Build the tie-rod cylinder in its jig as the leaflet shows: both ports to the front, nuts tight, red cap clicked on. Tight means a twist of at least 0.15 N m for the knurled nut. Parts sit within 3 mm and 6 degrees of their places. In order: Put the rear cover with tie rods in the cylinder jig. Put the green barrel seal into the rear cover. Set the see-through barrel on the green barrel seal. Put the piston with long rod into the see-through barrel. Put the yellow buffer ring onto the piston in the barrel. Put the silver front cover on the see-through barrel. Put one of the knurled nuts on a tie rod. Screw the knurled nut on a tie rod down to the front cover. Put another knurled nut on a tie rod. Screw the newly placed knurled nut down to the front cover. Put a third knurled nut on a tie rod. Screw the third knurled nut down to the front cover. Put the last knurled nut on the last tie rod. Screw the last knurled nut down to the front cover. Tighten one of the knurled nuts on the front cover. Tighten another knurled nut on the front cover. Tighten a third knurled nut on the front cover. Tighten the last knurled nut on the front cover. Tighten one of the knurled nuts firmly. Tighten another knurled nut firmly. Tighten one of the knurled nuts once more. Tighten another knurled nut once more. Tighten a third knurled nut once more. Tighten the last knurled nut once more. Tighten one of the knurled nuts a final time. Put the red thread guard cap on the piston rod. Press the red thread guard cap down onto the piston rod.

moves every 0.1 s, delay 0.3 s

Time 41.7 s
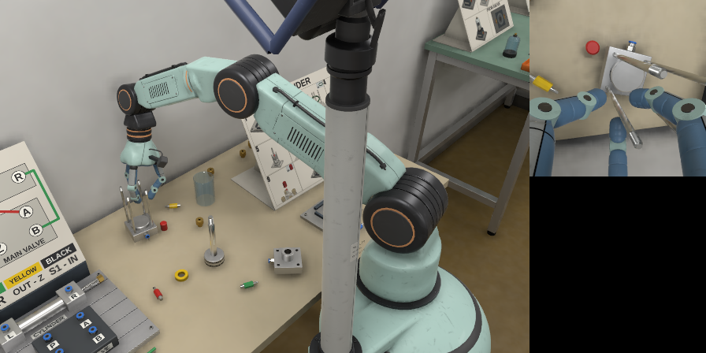C537 R418713499494596473405486471027t500479646i518511646m481511646e488621470

hold
hold
Rt500505500i497498500m504497500
hold
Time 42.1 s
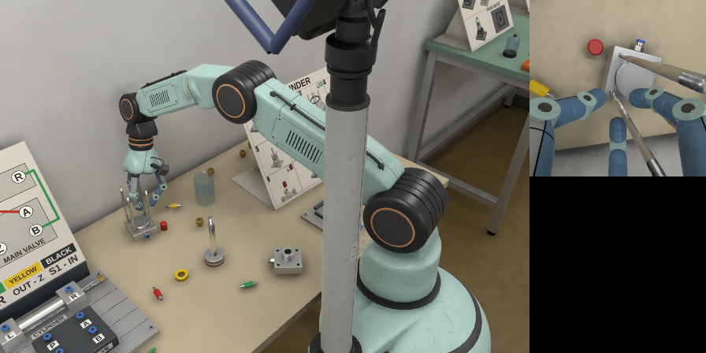C537 R418717500494596473405486472027t500479646i518511646m481511646e487622471

Rt500505500i497498500m504497500
Rt500505500i497498500m504498500
Rt500505500i497498500m504498500
Rt500505500i496498500m504498500
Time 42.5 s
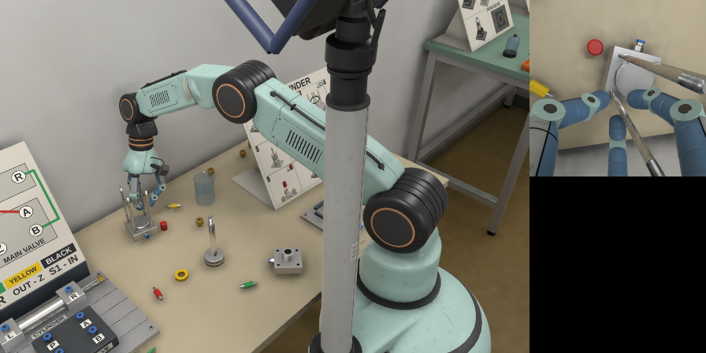C537 R418717500494596473405486471019t500484646i516509646m485508647e487622471

Rt500505500i496498500m505498500
Rt500505500i496498500m505497500
Rt500505500i496498500m505497500
Rt500499500i496497500m505497500
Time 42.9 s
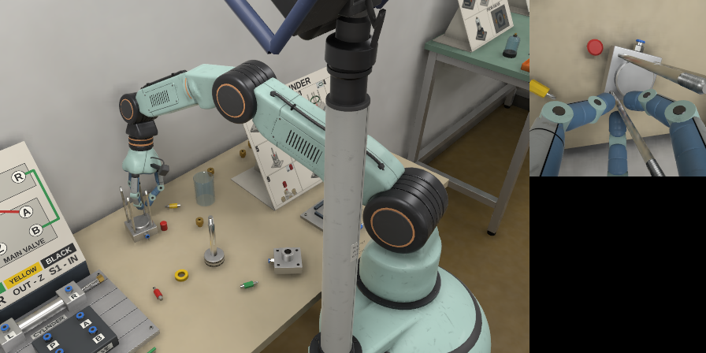C537 R418717500494596473405486471008t500490647i512507646m489506647e487622471

Rt500503498i497498498m503498498
Rt500509495i490494493m510494493
Rt500513494i487492491m513493491
hold
Rt500510494
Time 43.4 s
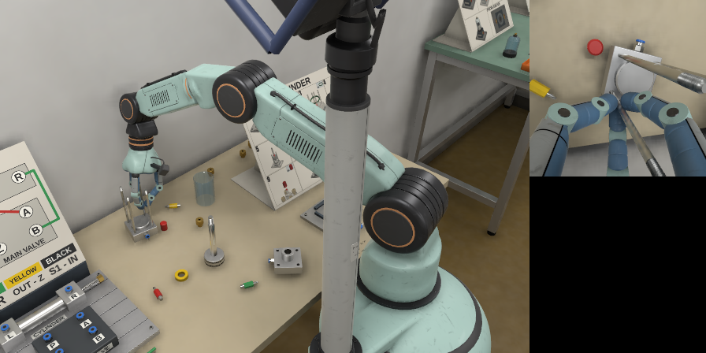C537 R418717500494596473405486471003t500491647i510506647m493504647e487622471

hold
R500498500
R500497500
R500496500
R500495500
R500494500t500510495
